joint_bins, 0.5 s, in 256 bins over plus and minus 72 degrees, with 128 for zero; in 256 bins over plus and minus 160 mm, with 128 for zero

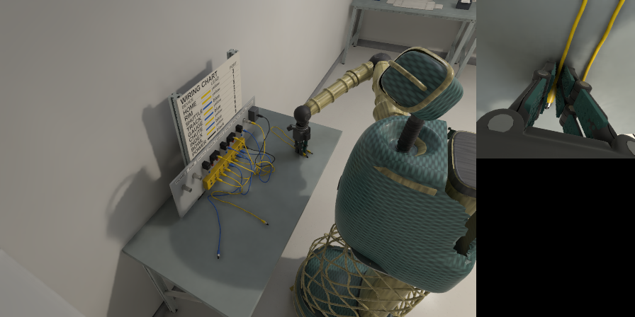R joints 122 79 41 138 -94 -74 -97, 444 -347 20, -9 5 -100, -45 -89 0, 13. Torso joints 599. Base. Camera 192 824 1109, 35 -63 -70, -90 -44 -5

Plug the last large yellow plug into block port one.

134 124 134 131 139 124 147 16 128 128 128 128
